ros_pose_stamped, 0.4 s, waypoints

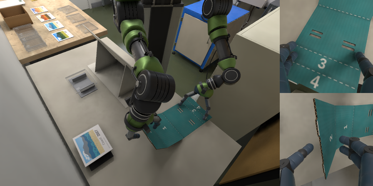R 551 -203 155, -11 25 -96, -39 88 27, 52, tips 0 -35 145, 12 34 146, -12 34 146. L 423 82 21, 48 -48 -73, -75 -66 -6, 120, tips 0 70 145, 12 -67 146, -12 -68 147. Base. Camera 771 -284 654, -61 14 -78, 17 98 5
right_pose: {position: {x: 0.5513, y: -0.2031, z: 0.1545}, orientation: {x: 0.206, y: -0.969, z: -0.135, w: 0.030}}
right_gripper: {position: 0.0524}
right_thumb: {thumb_x: 0.0000, thumb_y: -0.0354, thumb_z: 0.1453}
right_index: {index_x: 0.0115, index_y: 0.0340, index_z: 0.1464}
right_middle: {middle_x: -0.0115, middle_y: 0.0342, middle_z: 0.1464}
left_pose: {position: {x: 0.4230, y: 0.0816, z: 0.0206}, orientation: {x: 0.844, y: -0.393, z: 0.343, w: 0.126}}
left_gripper: {position: 0.1200}
left_thumb: {thumb_x: 0.0000, thumb_y: 0.0696, thumb_z: 0.1454}
left_index: {index_x: 0.0115, index_y: -0.0673, index_z: 0.1464}
left_middle: {middle_x: -0.0115, middle_y: -0.0677, middle_z: 0.1468}
base: {forward: 0.0000, left: 0.0000, turn_left: 0.000}

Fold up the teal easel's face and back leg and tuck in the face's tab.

right_pose: {position: {x: 0.5507, y: -0.1977, z: 0.1450}, orientation: {x: 0.206, y: -0.969, z: -0.135, w: 0.029}}
right_thumb: {thumb_x: 0.0000, thumb_y: -0.0351, thumb_z: 0.1458}
right_index: {index_x: 0.0115, index_y: 0.0344, index_z: 0.1465}
right_middle: {middle_x: -0.0115, middle_y: 0.0349, middle_z: 0.1465}
left_pose: {position: {x: 0.4218, y: 0.0812, z: 0.0105}, orientation: {x: 0.846, y: -0.394, z: 0.341, w: 0.116}}
left_gripper: {position: 0.1050}
left_thumb: {thumb_x: 0.0000, thumb_y: 0.0635, thumb_z: 0.1473}
left_index: {index_x: 0.0115, index_y: -0.0676, index_z: 0.1472}
left_middle: {middle_x: -0.0115, middle_y: -0.0667, middle_z: 0.1467}
base: {forward: -0.0001, left: 0.0000, turn_left: 0.000}
